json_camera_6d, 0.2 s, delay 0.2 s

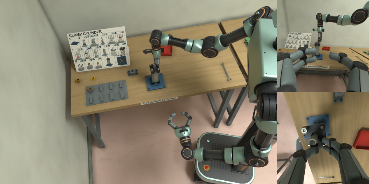R 125 -195 1637, 9 54 84, -6 -84 54, 0, tips 0 -8 145, 12 6 145, -12 7 146. L 222 118 1379, -17 -87 46, 98 -19 2, 29, tips 0 24 129, 12 -23 131, -12 -23 131. Base. Camera 2317, -9 -54 -84
{"right": {"position": [0.125, -0.195, 1.637], "rotation": [-0.994, 0.100, 0.041, -0.062, -0.837, 0.544], "gripper": 0.000, "thumb": [0.000, -0.008, 0.145], "index": [0.012, 0.006, 0.145], "middle": [-0.012, 0.007, 0.146]}, "left": {"position": [0.222, 0.118, 1.379], "rotation": [-0.072, -0.451, -0.890, 0.982, -0.188, 0.016], "gripper": 0.029, "thumb": [0.000, 0.024, 0.129], "index": [0.012, -0.023, 0.131], "middle": [-0.012, -0.023, 0.131]}, "base": [0.000, 0.000, 0.000]}

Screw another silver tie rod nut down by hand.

{"right": {"position": [0.124, -0.195, 1.637], "rotation": [-0.994, 0.100, 0.041, -0.062, -0.836, 0.545], "gripper": 0.008, "thumb": [0.000, -0.014, 0.145], "index": [0.012, 0.012, 0.145], "middle": [-0.012, 0.013, 0.146]}, "left": {"position": [0.222, 0.118, 1.380], "rotation": [-0.071, -0.451, -0.889, 0.982, -0.188, 0.017], "gripper": 0.029, "thumb": [0.000, 0.024, 0.129], "index": [0.012, -0.022, 0.131], "middle": [-0.012, -0.023, 0.130]}, "base": [0.000, 0.000, 0.000]}
